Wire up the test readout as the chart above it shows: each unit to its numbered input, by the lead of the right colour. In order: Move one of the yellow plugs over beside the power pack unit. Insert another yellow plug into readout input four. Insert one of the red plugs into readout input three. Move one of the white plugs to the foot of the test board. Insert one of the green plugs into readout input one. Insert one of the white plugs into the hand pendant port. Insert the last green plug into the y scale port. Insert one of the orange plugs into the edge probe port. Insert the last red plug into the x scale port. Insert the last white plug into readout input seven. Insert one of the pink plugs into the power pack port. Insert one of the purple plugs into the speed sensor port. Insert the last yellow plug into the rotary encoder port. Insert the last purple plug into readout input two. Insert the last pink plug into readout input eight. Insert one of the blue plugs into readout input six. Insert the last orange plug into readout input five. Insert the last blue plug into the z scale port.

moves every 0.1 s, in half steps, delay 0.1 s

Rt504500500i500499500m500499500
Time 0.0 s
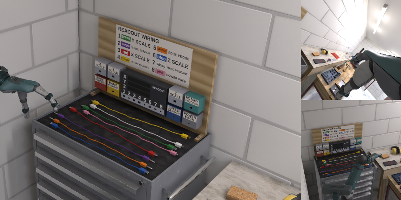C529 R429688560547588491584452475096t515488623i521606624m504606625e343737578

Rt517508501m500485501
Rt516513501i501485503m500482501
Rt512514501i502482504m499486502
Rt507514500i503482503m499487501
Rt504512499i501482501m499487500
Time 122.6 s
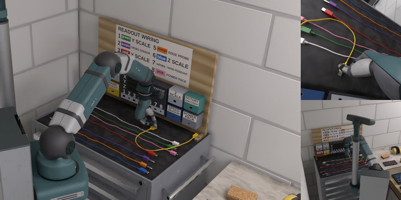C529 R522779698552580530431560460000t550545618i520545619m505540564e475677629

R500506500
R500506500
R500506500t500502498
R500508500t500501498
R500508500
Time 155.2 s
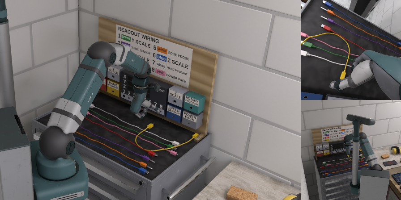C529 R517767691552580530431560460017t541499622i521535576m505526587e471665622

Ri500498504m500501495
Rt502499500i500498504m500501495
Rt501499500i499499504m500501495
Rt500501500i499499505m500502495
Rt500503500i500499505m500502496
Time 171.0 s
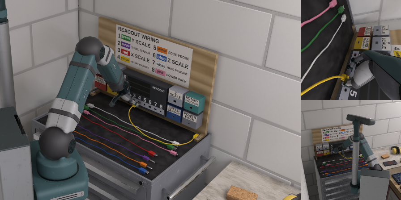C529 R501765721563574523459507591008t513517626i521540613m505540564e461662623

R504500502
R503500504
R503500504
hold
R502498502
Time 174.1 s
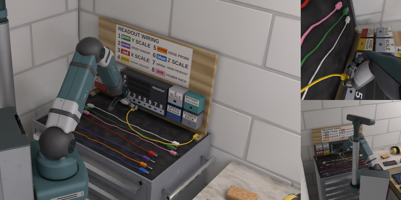C529 R499770719563574524458507591006t512519625i520541614m505540564e461663624

R497524494
R497526496
R497526496
R499524496
R498524498
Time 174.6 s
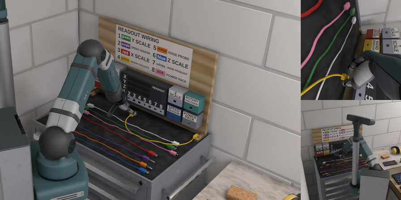C529 R498777717563574524458507591006t512519625i520541614m505540564e461666627

R500520498
R500514500
hold
hold
hold
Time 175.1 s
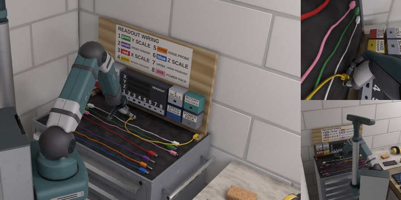C529 R498781717563574524458507591006t512519625i520541614m505540564e462668628

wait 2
Rt504487500i499497499
Rt504488500
Rt504488500i499497500
Rt502490499
Rt499492499i500501500
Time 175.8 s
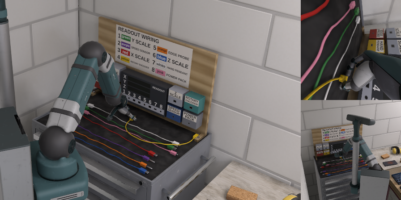C529 R498781717563574524458507591018t517506625i520538614m505540564e462668628

Rt497496499
Rt498500500
Rt499503500
hold
hold
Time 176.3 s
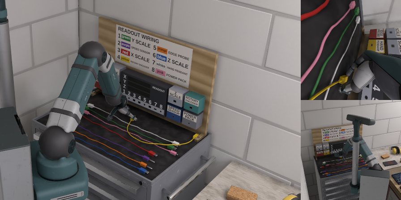C529 R498781717563574524458507591020t514504624i520539613m505540564e462668628

hold
hold
R498502498
R497504496
R497504496t501501501i500500501
R496504498t502503501
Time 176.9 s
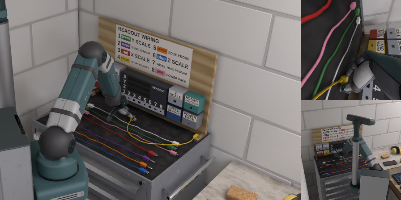C529 R498781717563574524458506591020t514505625i520539614m505540564e462668628

Rt503505501
Rt503504501
Rt502502501i500500499
Rt502500500i500501499
Rt501496500
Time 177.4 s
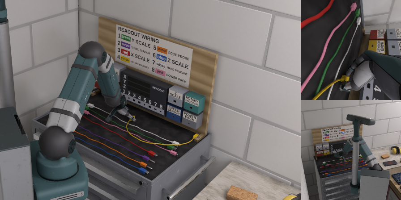C529 R498781716563574524458507591018t515507626i520540614m505540564e462668628

Rt500492499
Rt500491498i500499500
Rt499492498
Rt499500499
Rt500506500
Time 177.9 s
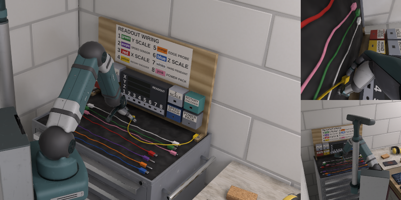C529 R498782716563574524458506591027t515498624i520540614m505540564e462668628

R500500500500498498500
R502500502499494494500t500505500
R502500502497492490500
R500498502497494494500
R500498500
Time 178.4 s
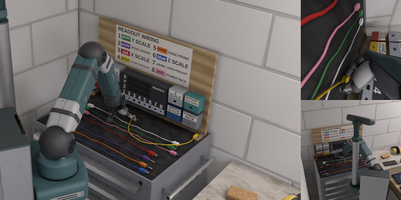C529 R498781717566571526455510589019t515505624i520540614m505540564e462668629

hold
hold
R500500500t500509500
Rt498510501
Rt497509501
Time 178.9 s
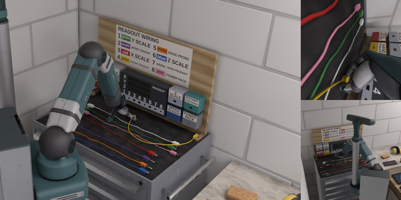C529 R498781717566571525455510588014t514511624i520540614m505540564e462668629

Rt495507500
Rt495509500
Rt496509500i500498499
Rt500509500i500497499
Rt505510500i500495498
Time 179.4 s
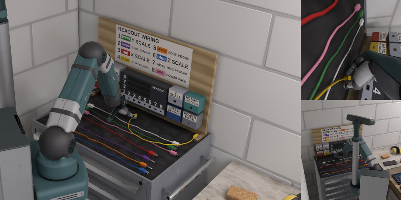C529 R498781717566571525455510588007t507518625i520541615m505540564e462668629

Rt509510500i499495497
hold
Ri500499498
hold
Rt504510499i499498498
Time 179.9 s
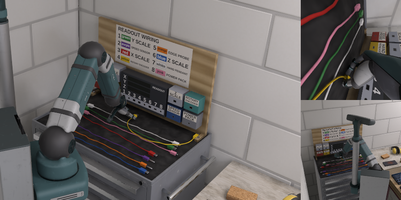C529 R498781717566571525455510588007t513519626i521542615m505540564e462668629

Ri499495496
Ri500495496
Rt501509499
hold
hold
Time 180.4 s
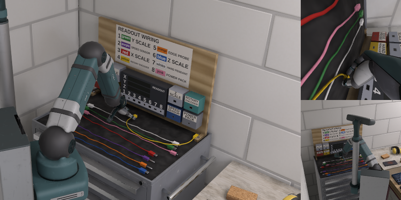C529 R498781717566571525455510588008t514519626i519544615m505540564e462668629

hold
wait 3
R498490498
R499480496
R498468498500498498500
R498458500
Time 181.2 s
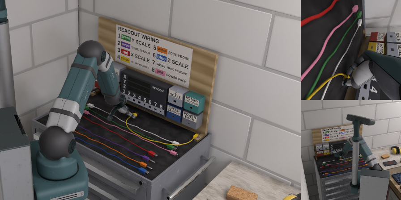C529 R497776717566571526454510588008t514519626i519544615m505540564e461666627

R498454500497496496500
R498456502497492494500
R498464504497492492500
R500476504497494494500
R500486504
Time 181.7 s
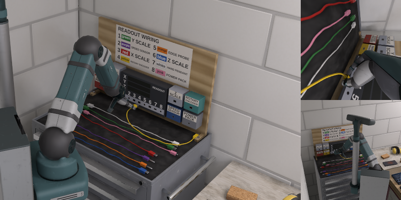C529 R497767717568568528450515585008t514519626i519544615m505540564e459660622

hold
hold
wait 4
R502498500498502502500
R502496500498504504500
R502496502497504506500
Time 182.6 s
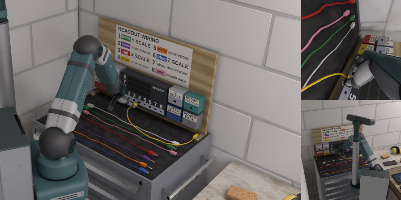C529 R497766718568569527450516585008t514519626i519544615m505540564e459660622

R503496504497504506500
R505498507498504504500
R505500507
R503500504
R504498502
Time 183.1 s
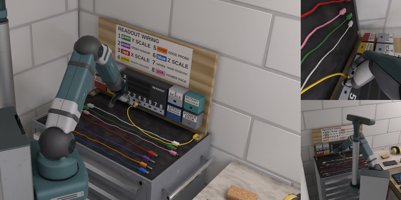C529 R498766719566571524452516586008t514519626i519544615m505540564e459661623

R504498502
R504498502
R502500502
hold
hold
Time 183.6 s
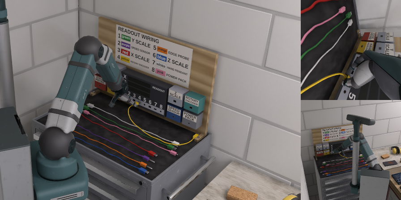C529 R499766720566571524452516586008t514519626i519543615m505540564e459661623

R502498498
hold
R504500499
R506500499
R506500499
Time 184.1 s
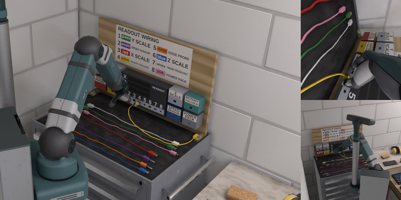C529 R499766719566571524452516586008t514518626i519543615m505540564e460661623

R506500499
R508500501500500500500
Rt500510499i501497500
R508500503t499511499
R508500503t498511498i500497499
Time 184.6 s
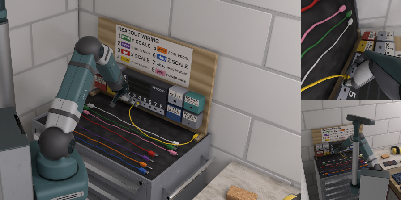C529 R500766719566571523453516587008t514518626i521543616m505540564e460661623

R506500503500500500500t496510498i499496498
hold
Rt498510499
hold
hold
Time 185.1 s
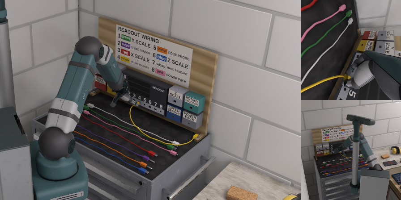C529 R500765719566571523453516587009t512518626i519544616m505540564e460661623

hold
R505504505
hold
R505504505
R505504507500500500500
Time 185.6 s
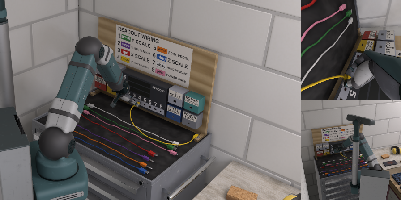C529 R501766719567571523453516587009t512517626i519544616m505540564e460662623

R505502509
R507502509
R507502509
hold
R505502507
